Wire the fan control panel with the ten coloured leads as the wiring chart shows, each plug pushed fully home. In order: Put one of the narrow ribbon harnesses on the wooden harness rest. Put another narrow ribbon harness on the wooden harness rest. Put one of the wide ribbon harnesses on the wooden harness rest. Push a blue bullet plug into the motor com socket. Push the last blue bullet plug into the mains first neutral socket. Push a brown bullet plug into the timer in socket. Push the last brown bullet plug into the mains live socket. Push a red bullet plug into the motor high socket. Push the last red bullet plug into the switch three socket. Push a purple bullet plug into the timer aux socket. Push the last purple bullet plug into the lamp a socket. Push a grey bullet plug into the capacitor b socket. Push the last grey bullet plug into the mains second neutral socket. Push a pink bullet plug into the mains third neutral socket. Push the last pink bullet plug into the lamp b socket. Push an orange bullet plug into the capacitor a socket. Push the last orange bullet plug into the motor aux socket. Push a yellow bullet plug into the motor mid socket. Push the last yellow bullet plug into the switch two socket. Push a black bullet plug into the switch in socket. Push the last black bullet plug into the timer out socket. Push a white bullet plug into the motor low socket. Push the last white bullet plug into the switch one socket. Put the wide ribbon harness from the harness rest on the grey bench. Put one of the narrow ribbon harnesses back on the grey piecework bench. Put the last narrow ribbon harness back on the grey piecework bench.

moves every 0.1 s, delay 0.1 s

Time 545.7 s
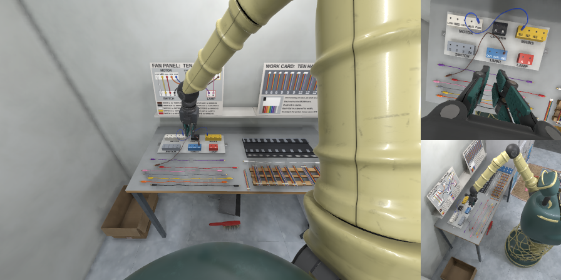C541 R472610396488599510597514480017e550477332 E482540

R464514490476515516523e531545547
R465515491476515516500e529549544
R467516492476515517500
R468517492476515517500
R468517491476516517500
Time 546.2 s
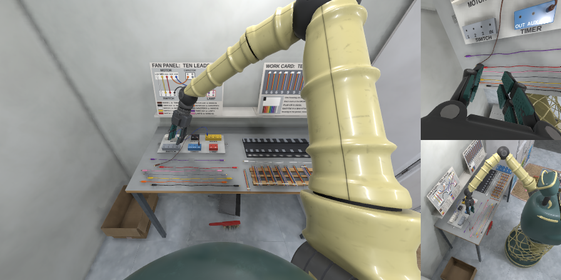C541 R455617391461590480583524449040e562497351 E482540

R468519491477516517500
R469520492477515517500
R470522493476515517500
R471523493476516516500
R474526493479515515500
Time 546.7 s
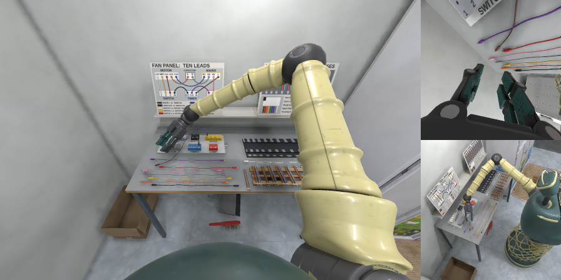C541 R436628387427556461555514417040e574537370 E482540

R478527493482513513500e511570516
R485526495487509510500e507554510
R491521497492506506500
R496514499496503503500
R499507500
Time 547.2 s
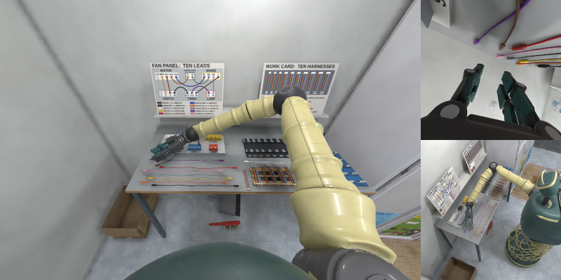C541 R428640384413534464539501408040e577560375 E482540

hold
hold
hold
R499504499500500500476
R499509499
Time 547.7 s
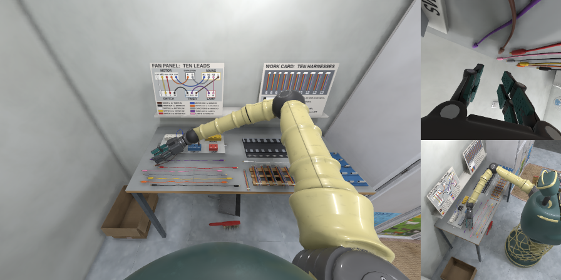C541 R427642384412532464538500407040e578563376 E482540

R499516499500499500500
R498521499
R499520498
R500515499
R500509500500500500500
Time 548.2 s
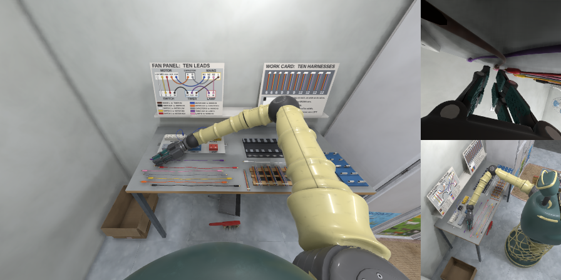C541 R427651384413532463539500408016e576568376 E482540

R500505500
hold
R499503500500500500492
R499503500500500499492
R499503500500500499492
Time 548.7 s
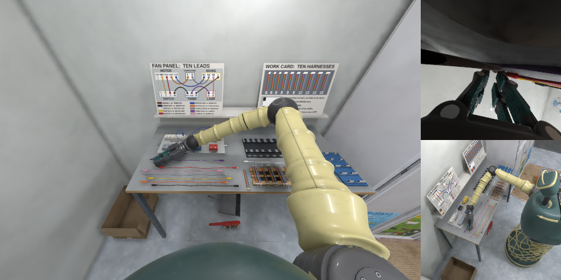C541 R427652384413531463539500408012e575571377 E482540

R500503499501500499495
R500503499501500500495
hold
hold
R499503500500500499500
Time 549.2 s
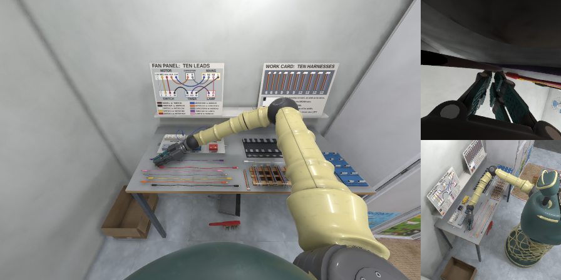C541 R427652384413531463539500408008e575571377 E482540

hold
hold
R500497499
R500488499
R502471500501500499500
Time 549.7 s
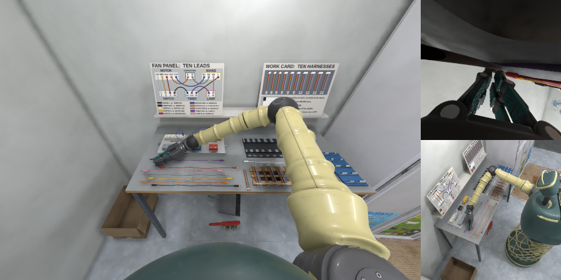C541 R427651383413532463539500408008e576570377 E482540

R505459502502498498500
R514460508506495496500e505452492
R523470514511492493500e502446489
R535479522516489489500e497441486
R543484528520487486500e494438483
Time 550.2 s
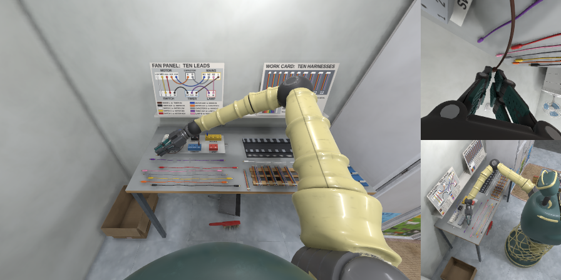C541 R435633388419543461547508412010e578549373 E482540

R548487531522486484500e492440481
R549488530523485484500
R549488528523485484500
R549489527522485483500
R549489527523485483500
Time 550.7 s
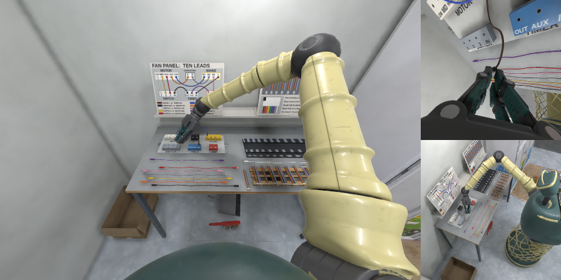C541 R464626405448580470574524437008e574515361 E482540

R549490528523486483500e489459476
R550491529523486484500
R552492530523485484500
R553493529523485483500
R552494528523486483500e485468476
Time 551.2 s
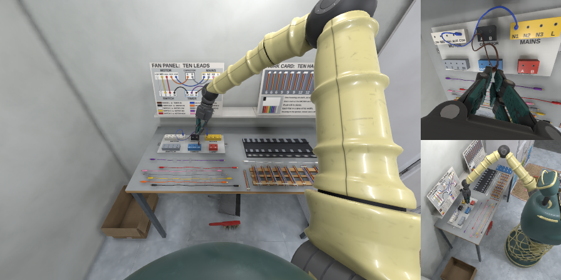C541 R489621419475597495592522467008e572499351 E482540

R551495528523486484500
R549499527521486485500
R541506522517489487500
R530513516514492490500
R518518509509496494500
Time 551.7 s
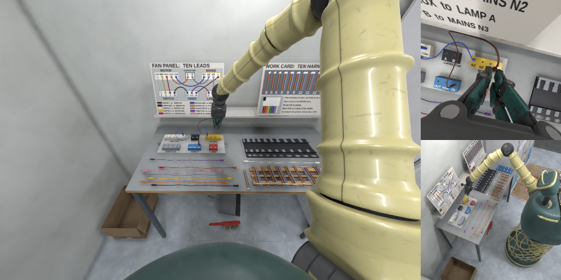C541 R514622432498596527600504494008e564486341 E482540

R508519504504498497500e485504505
R503514501e493506506
R501508500
hold
hold
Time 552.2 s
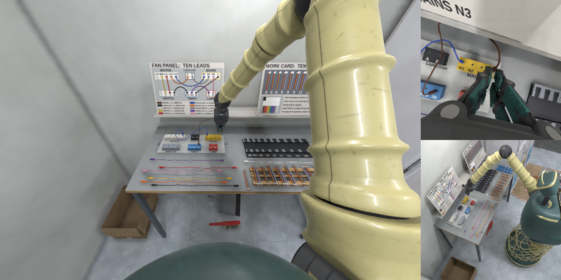C541 R518629433500595532600500497008e556487342 E482540

R500500500
hold
hold
R500503500
R500508500
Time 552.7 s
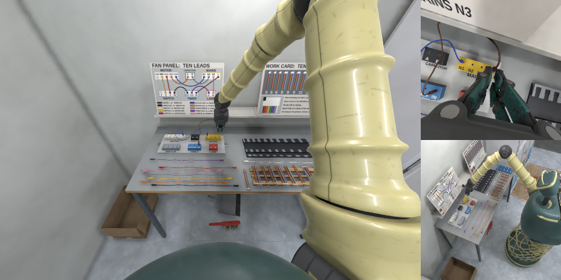C541 R518629433501595532600500497008e556487342 E482540

R501519501
R501527501
R500527500
R499520500
R500513500
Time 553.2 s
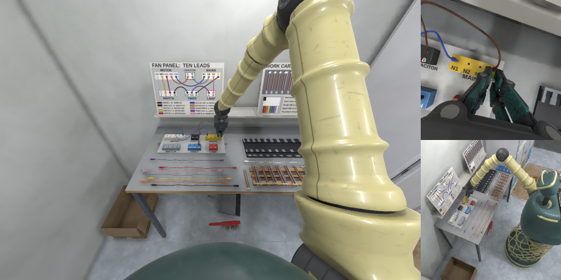C541 R518642434501595532600500497008e550493348 E482540

R500509500
R500509500
R500511499
R500513499
R500514498
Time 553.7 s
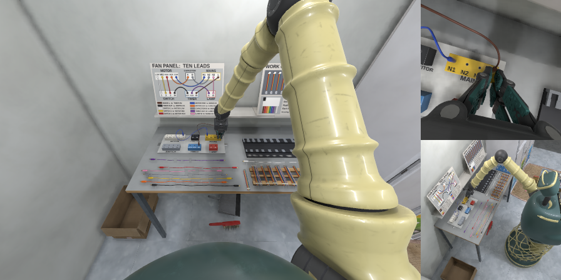C541 R518644435500594535600501498009e546494349 E482540

R501514497
hold
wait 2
R501511495
R501509494
R501508493
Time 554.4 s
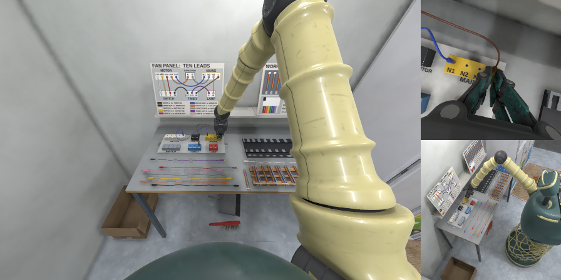C541 R518644435500593536600501498009e544493348 E482540

R501506493
R500505494
hold
hold
hold
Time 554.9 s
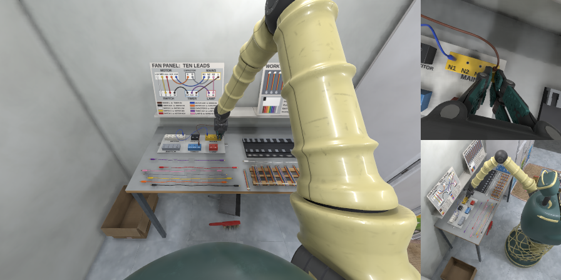C541 R518644434501594534600500498009e545493348 E482540

hold
hold
R501506496
hold
R501506495
R501506495
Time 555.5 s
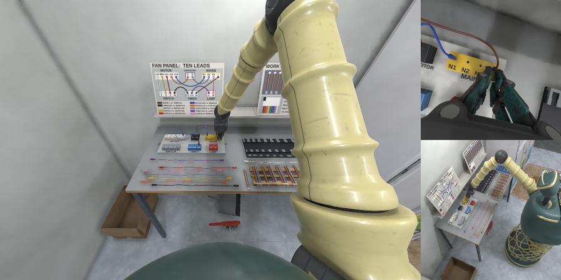C541 R518644433500594535600501498009e545493348 E482540

R501505496
hold
R501503499
R501501500
R501500500498500500500e514502503
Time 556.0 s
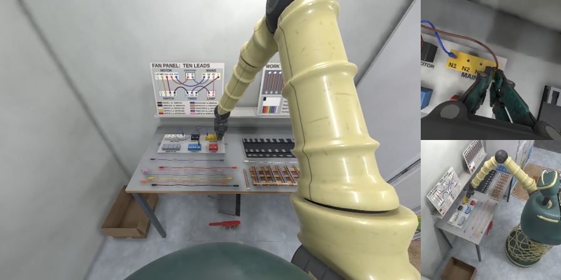C541 R518644432501594533600500498008e546493348 E482540

R501499499
hold
hold
hold
hold
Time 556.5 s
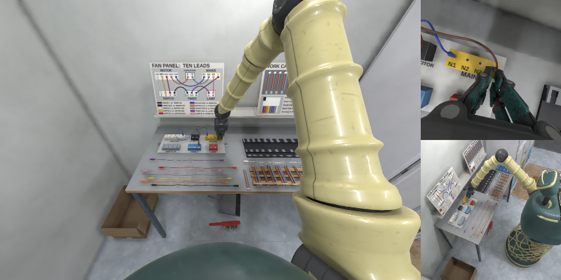C541 R518643432500595532600500498008e549493348 E482540

R499499500
R499498501
R498498502
R498498503
hold
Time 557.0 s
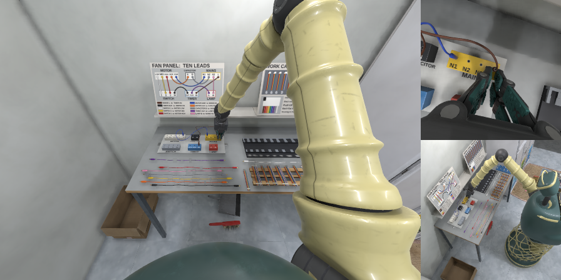C541 R518643433500595532600500498008e549493348 E482540

R499500502
R499501501
R500502500
R500503499
R500504499
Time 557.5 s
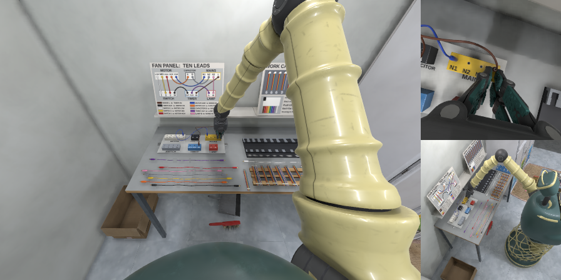C541 R517643434500595532600500498008e549494348 E482540

R500504500
hold
hold
hold
hold
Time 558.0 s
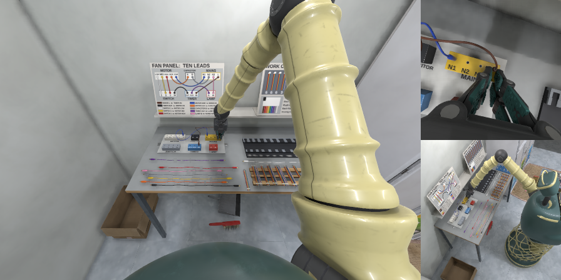C541 R518644434501595532600500498008e548494349 E482540

R499503500
R499504500
R499506500
R500509500
R500510500
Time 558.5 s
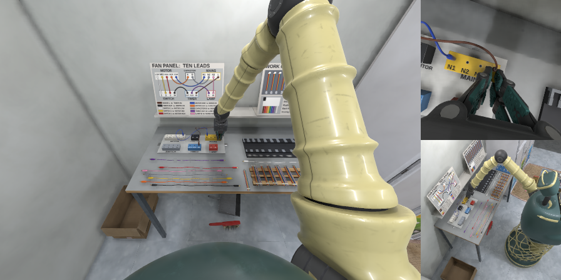C541 R518646434501594533600500498008e546495350 E482540

R500509500
R499508500
R499509500
hold
hold
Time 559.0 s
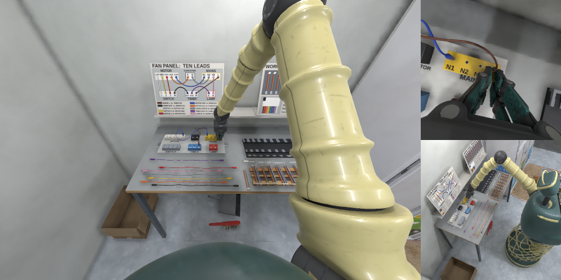C541 R518646434501594534600500497008e544495350 E482540

R500505500
R500502500497499500515
R499500500498500500509
R499499500
hold
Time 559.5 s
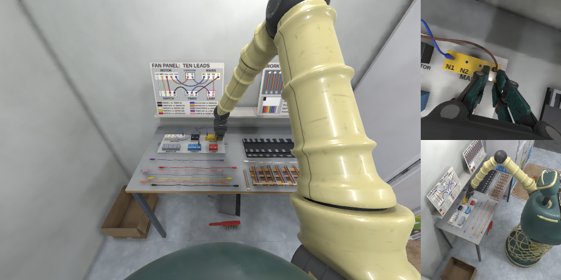C541 R518646433501595533600500497018e546495349 E482540

hold
hold
hold
hold
R499493497
